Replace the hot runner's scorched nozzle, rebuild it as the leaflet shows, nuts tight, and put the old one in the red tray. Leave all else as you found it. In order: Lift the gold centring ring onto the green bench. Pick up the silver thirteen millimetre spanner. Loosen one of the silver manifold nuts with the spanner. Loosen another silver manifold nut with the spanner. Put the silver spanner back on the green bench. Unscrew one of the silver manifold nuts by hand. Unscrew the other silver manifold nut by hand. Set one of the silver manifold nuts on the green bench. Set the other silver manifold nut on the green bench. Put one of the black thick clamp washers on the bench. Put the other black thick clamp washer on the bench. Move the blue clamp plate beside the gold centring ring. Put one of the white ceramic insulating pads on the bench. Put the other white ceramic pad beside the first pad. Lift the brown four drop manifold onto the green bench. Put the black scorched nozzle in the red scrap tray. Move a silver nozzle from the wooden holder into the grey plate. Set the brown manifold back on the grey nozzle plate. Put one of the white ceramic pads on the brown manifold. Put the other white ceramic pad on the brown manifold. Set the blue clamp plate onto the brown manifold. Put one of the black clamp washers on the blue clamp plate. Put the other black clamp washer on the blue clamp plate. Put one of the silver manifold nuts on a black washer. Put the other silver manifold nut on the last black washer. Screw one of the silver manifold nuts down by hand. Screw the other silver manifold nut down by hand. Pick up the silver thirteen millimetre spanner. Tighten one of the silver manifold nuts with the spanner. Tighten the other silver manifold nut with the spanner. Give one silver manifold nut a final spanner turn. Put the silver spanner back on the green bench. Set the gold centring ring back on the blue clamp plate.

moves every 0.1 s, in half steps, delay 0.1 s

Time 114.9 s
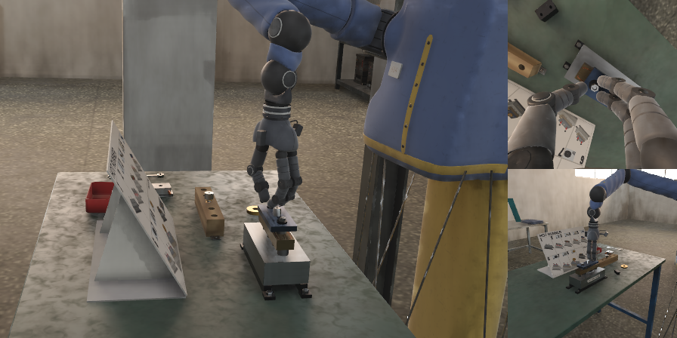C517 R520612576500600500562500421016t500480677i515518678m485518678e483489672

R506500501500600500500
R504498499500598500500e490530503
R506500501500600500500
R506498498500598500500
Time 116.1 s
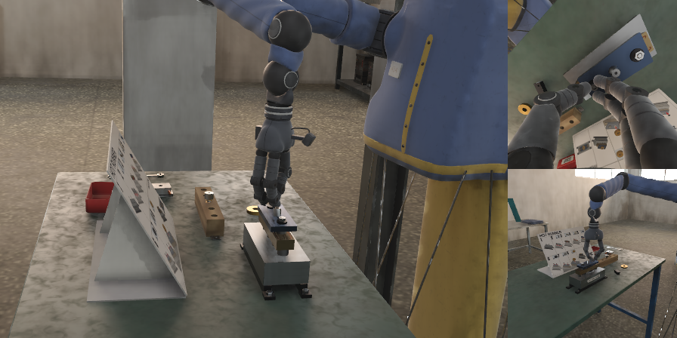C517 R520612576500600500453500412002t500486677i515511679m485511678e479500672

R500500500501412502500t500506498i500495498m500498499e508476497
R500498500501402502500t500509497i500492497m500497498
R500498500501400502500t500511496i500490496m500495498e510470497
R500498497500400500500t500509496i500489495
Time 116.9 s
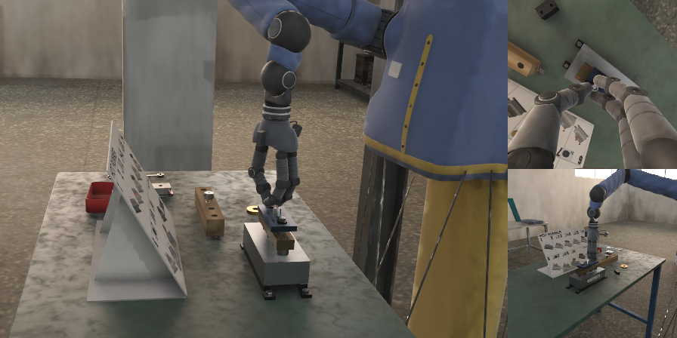C517 R519613576500600499570499428000t500489676i515511680m485508677e483489672

R503498498501398502500
R504498499501398502500
R504498499501398502500e520466490
R504498499500396500500
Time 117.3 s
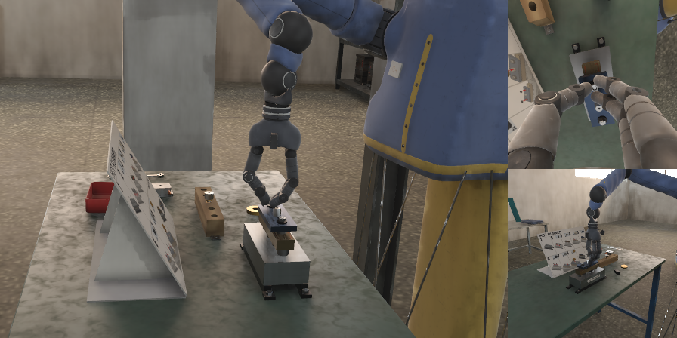C517 R519613575500600500600500503000t500488676i515511679m485508677e486482670

R503498500501396502500e522464489
R504498502501396502500
R504498502501396502500e525464486
R504498502501396502500
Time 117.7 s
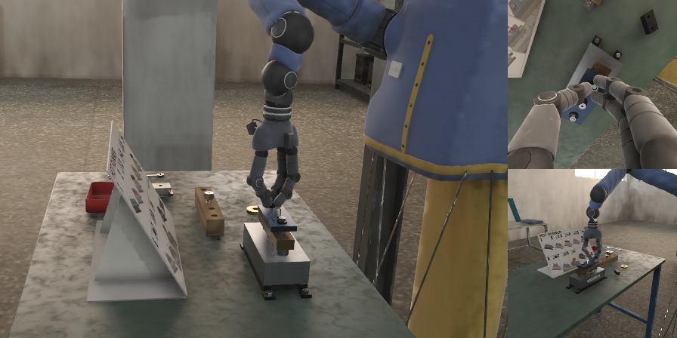C517 R520612575500600500577500563000t500488676i515511679m485508677e491474667

R502498503501396502500i500489495m500498500e528464487
R502498503500396500500
R502498503500398500500e529464488
R501500504501398502500
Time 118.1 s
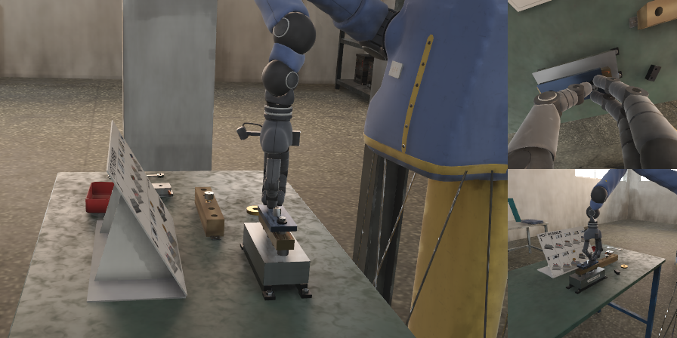C517 R520612575501600500504500600000t500488677i515510679m485507677e497466665

R502498503500396503500
R501498502500396503500e534466485
R500500503500396500500
R500498503500398500500
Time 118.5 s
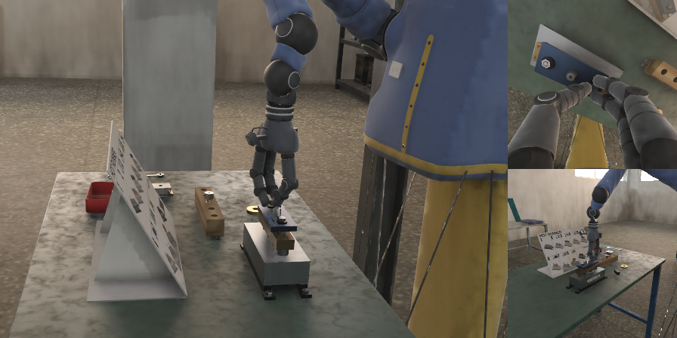C517 R521612575500600500434500575000t500487677i515510679m485507677e504458661

R500498503500398500500m500501500e538468481
R500500503498398501500
R500500503498396501500
R498498501500398500500i500491496
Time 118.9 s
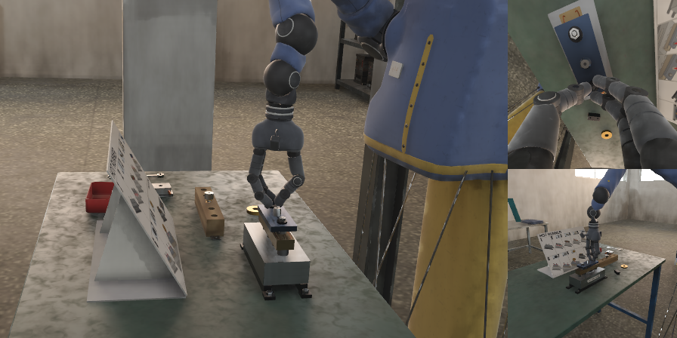C517 R521612576500600500400500509000t500487677i515510679m485507677e512450658

R498498501501426502500t500504498i500496498
Rt500499500i500501500
R500500500500494500500t500498500i500502500m500502500
Rt500497500i500504500m500503500
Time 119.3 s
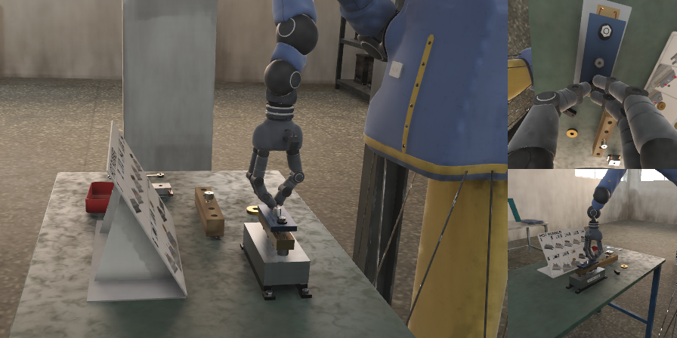C517 R521612576500600500406500467001t500485677i515510679m485507677e518446655

Rt500497500i500505500m500505500
Rt500494500i500508500m500508501
Rt500495499m500508501
Rt500498499i500503499m500506501
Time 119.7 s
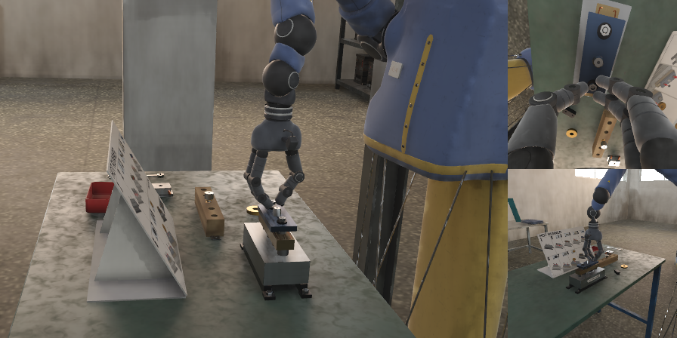C517 R520613576500600500405500467013t500480677i515517679m485514677e518446655

Rt500501500
hold
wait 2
R503496498500544500500e484512505
R503496498500586500500
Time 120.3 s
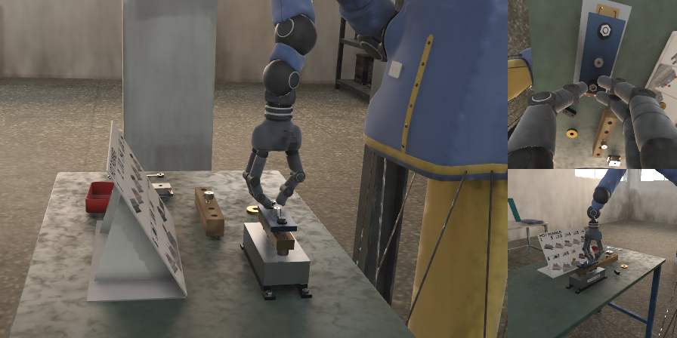C517 R521613576500600500405500467015t500480677i515518678m485518678e518446655

R502496499500604500500
R502498499500608500500e455538517
R500498497500606500500
R503498498500606500500
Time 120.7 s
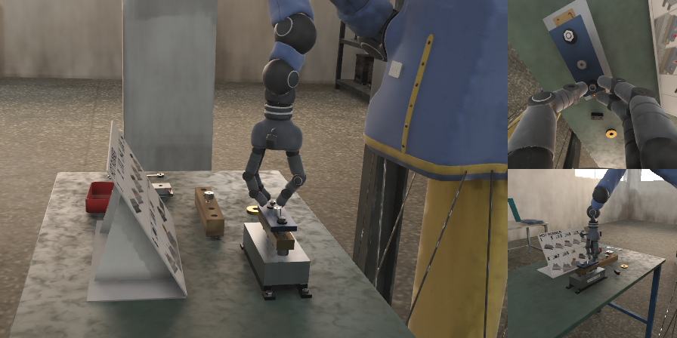C517 R520612576500600500403500526015t500480677i515518678m485518678e510452659

R503500498500608500500e462540513
R500500497501608502500
R500498497501606502500
R502498499500604500500
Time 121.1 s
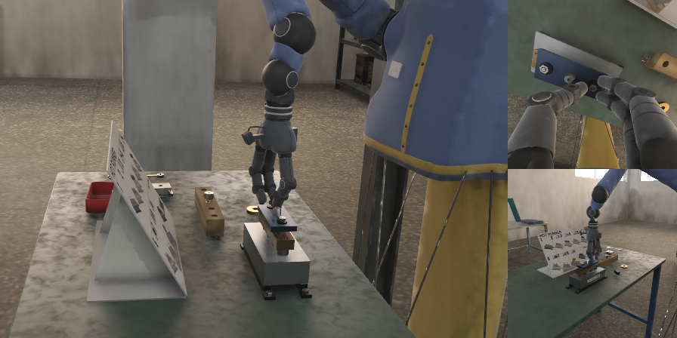C517 R520612575500600500459500591015t500480677i515518678m485518678e502460662

R500500500500604500500e467542513
R500500500500604500500
R502498499500604500500
R503498500500602500500e474540509
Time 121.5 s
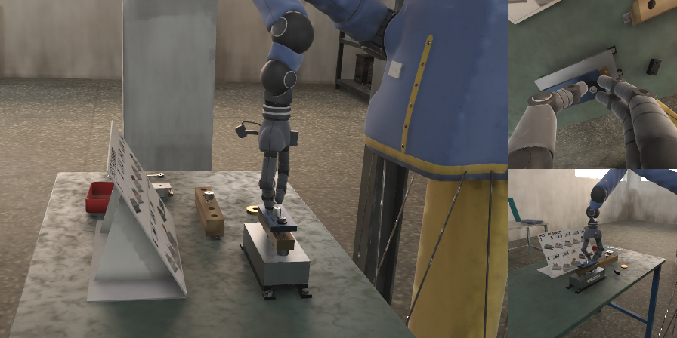C517 R520612575500600500533500594015t500480677i515518678m485518678e495468666

R501498502501600502500
R503498500500602500500
R503500500500602500500e478540507
R501500502500602500500
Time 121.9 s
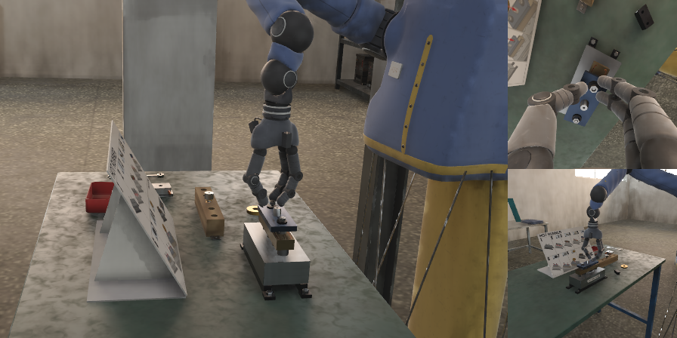C517 R520612576500600500588500547015t500480677i515518678m485518678e489476669

R503498500502602499500e482536503
R503498500502602499500
R504498499500602500500
R504500502501604502500e484538505
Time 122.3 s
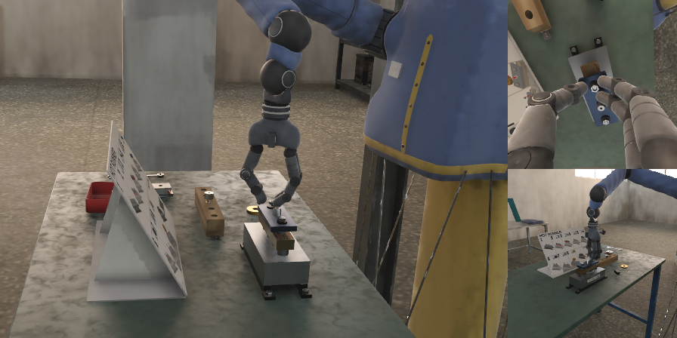C517 R519612576501600500597499475015t500480677i515518678m485518678e485483670

R504500502500602500500
R504500499500586500500t500505500i500496501m500496501
R504500499500548500500e494516499
R504498499t500505500i500495500m500495500
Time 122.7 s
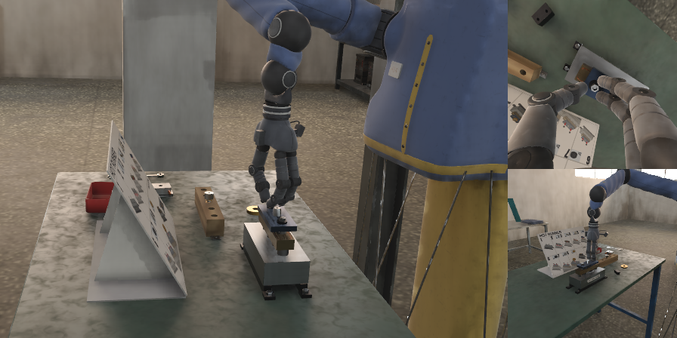C517 R520612576500600499562499422015t500480677i515518678m485518678e482491672

Rt500505500i500494500m500494500
Rt500505500i500494500m500494500
Rt500501500i500494500m500494500
R502498499500484500500t500502499i500498499m500498499
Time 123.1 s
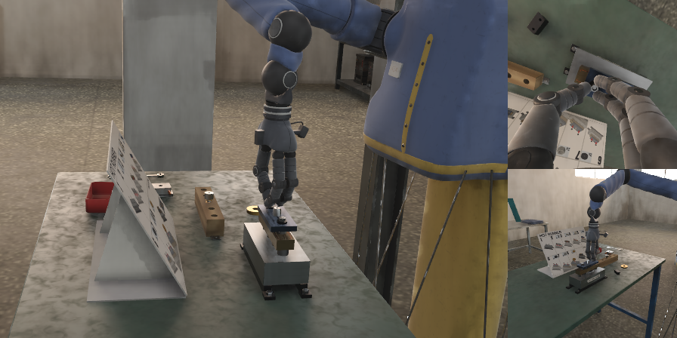C517 R520612577500600500551500414002t500487677i515511679m485511679e482491672

R502500499501446502500t500506497i500496497m500496497
R500500497501414502500t500508497i500495497m500495497
R500498497500400500500t500508497i500494497m500494497e515468494
R500498497500398500500t500509496i500493497m500493497
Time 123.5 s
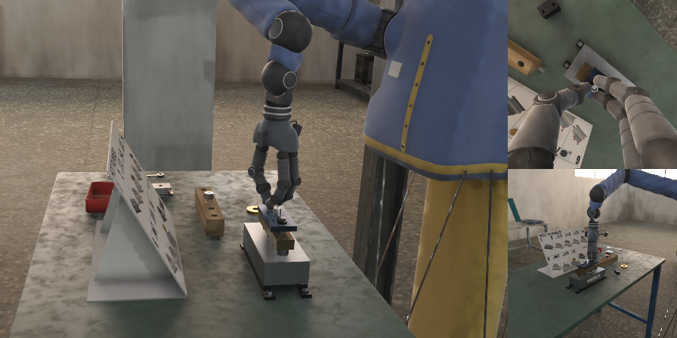C517 R520613576500600500577500437001t500488677i515511678m485511678e483488671

R503498498501400502500
R503498498501398502500e519468488
R503498498500396500500
R504498499500398500500e520466490
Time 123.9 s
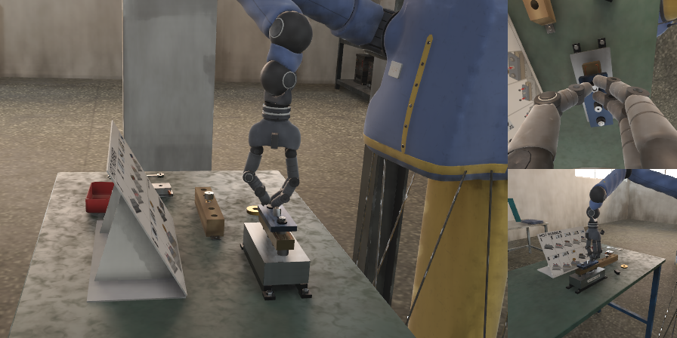C517 R519612576500600500600500506000t500488676i515511678m485511678e487480669

R504498499500398500500
R504498499500398503500
R504498499500398503500e524464489
R506498501501398502500
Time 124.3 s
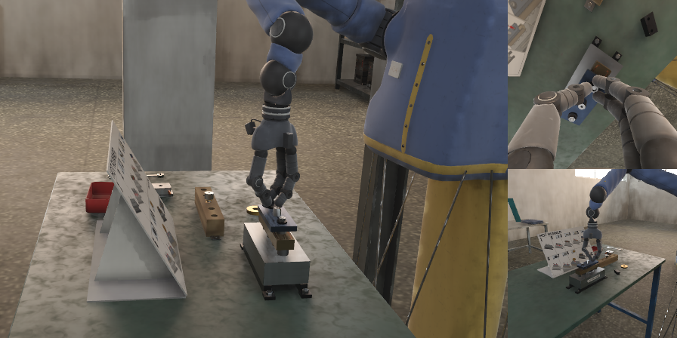C517 R520612575500600500570500572000t500488676i515509678m485511679e491473667

R506498501500398500500i500496499
R506498501500396500500e528466487
R504498502500398500500
R504498502500398500500
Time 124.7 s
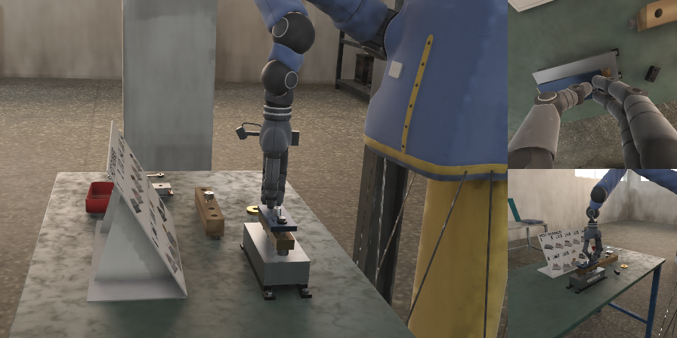C517 R520612575500600500502500600000t500488676i515508677m485511678e497465664

R505500504500396500500e534466485
R504498505500394500500
R502498503498392501500
R502500503498392501500
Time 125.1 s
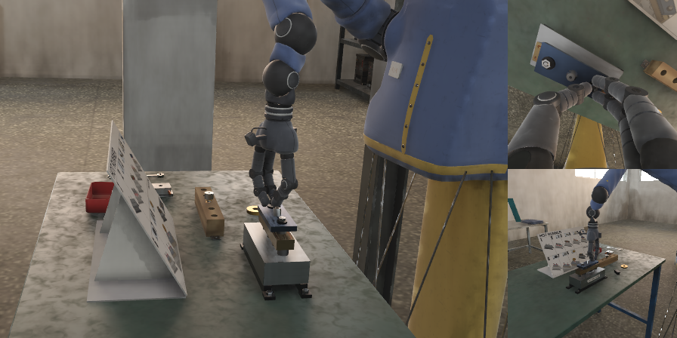C517 R521612575500600500433500574000t500487676i515508678m485510678e505457661

R501498504500392500500e542466479
R501498504501394502500
R500498503501394502500
R500500503500418500500t500505498i500498499m500498499
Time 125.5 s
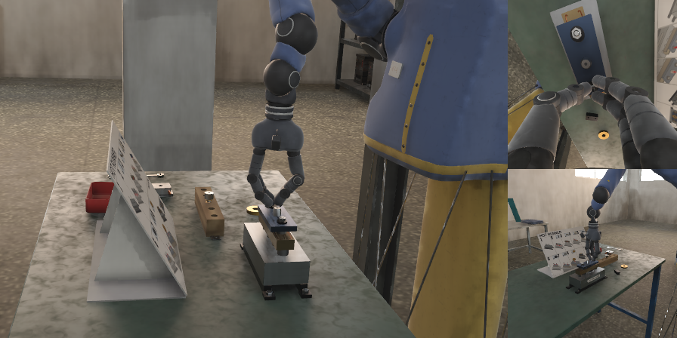C517 R521612576500600500400500505000t500487677i515509678m485509678e514449657

R500500503500458500500t500501500i500499500m500501501
Rt500499500i500501500m500503501
Rt500497500i500502500m500504501
R500498500500500500500t500496500i500504500m500505500
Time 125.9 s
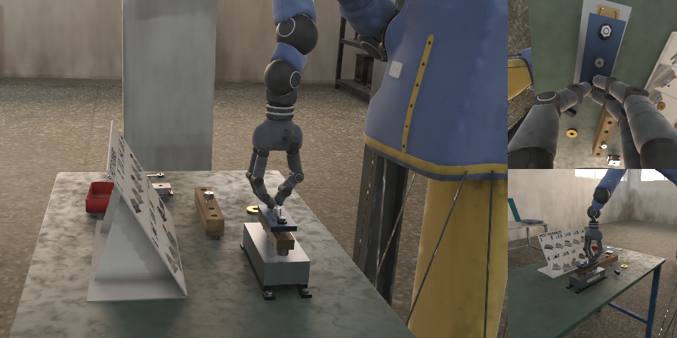C517 R521612576500600500406500467002t500486677i515510678m485510678e518446655

Rt500494500i500508500m500507500
R504498499t500495500i500507500
Rt500498500m500504500
hold
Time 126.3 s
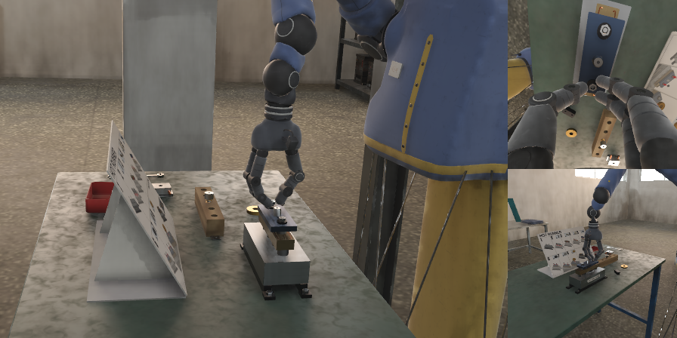C517 R520612576500600500406500467015t500480677i515517678m485517678e518446655

hold
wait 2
R503478500e486502515
R502460499500506500500e473502531
R502454496500530500500e471506532
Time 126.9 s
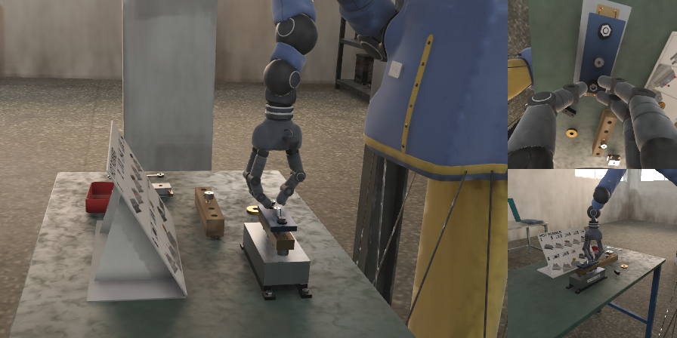C517 R521611576500600500406500467016t500480677i515519678m485518678e517446656

R504464492500560500500e476512521
R506476488500584500500e474520512
R505486486500596500500e468530507
R506492485500602500500e465538504
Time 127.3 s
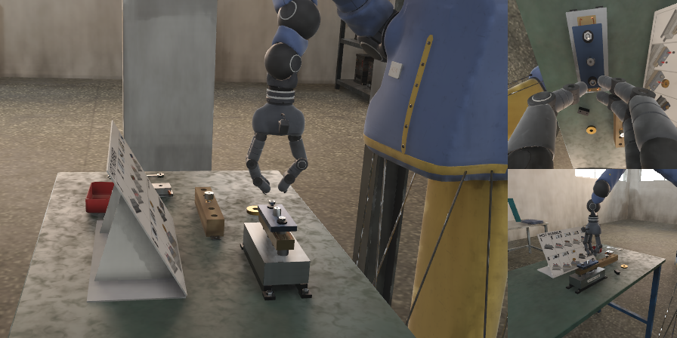C517 R521603575500600500400500505016t500480677i515519678m485518678e512447662

R506494485500604500500e467540503
R506496488500604500500e467540500
R506496488500604500500e467542500
R505498486500604500500e470544497
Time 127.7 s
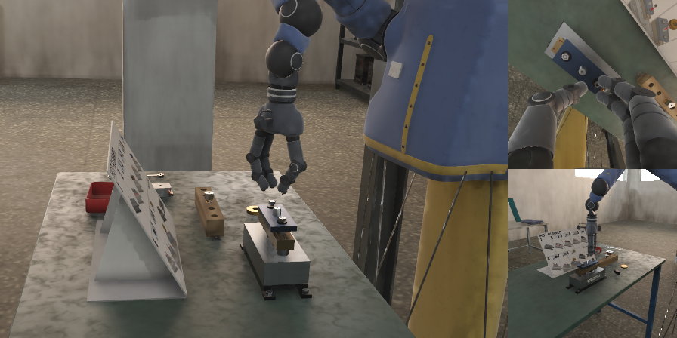C517 R521602572500600500424500564016t500480677i515519678m485518678e505455663

R506500485500604500500e472544496
R506498485500604500500e474544495
R508500487500604500500e473544498
R506500485500602500500e476546495
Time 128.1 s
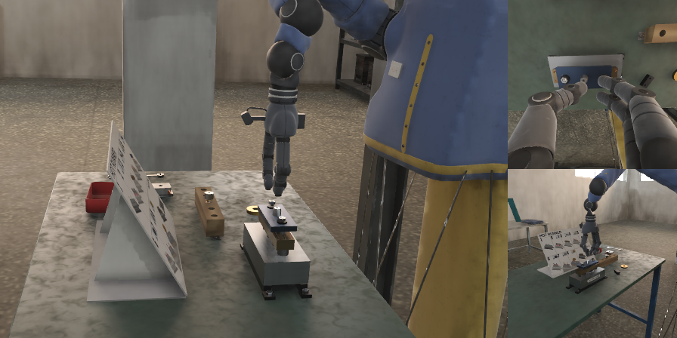C517 R522602569500600500498500600016t500480677i515519678m485518678e499463664

R505500486500602500500e480544493
R505500486500602500500
R506500488500596500500e487532490
R506502488500590500500e494522489
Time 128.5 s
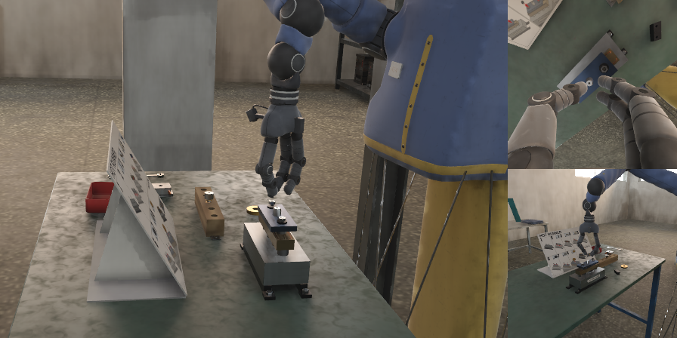C517 R522603566500600500567500575016t500480677i515519678m485518678e494472663

R506502485500594500500e493528488
R505504486500598500500e487540490
R505502486500602500500e486542491
R505502486500602500500
